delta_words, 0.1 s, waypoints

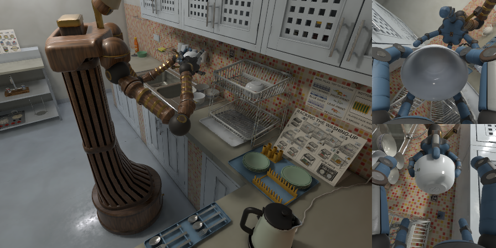R 44 506 1587, 17 16 97, 64 -77 2, 195, tips 0 -110 179, 110 0 179, 0 110 178, -109 0 178. L 36 524 1710, 40 -19 -90, -91 0 -41, 129, tips 0 74 179, 72 -1 179, -1 -75 179, -77 -1 179. Base. Camera 980, 0 54 84, 100 0 0

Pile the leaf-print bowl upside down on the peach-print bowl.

R right 6 down 6 away 38 close 5t500505501i494500502m500493502r507500502 L away 1 tipaway 0 close 14t500485498i477499497m500525497r524498498 B500500500
